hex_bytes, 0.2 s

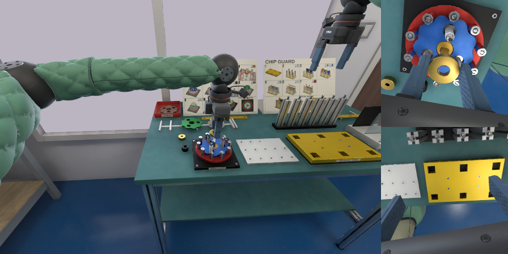R 493 126 595, 0 100 0, 97 0 23, 110. L 90 318 463, -1 100 0, 6 0 -100, 39. Base. Camera 425, 0 54 84, 100 0 0

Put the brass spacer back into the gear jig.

8008008008008008000007FD7FF830800800800C2A800800800
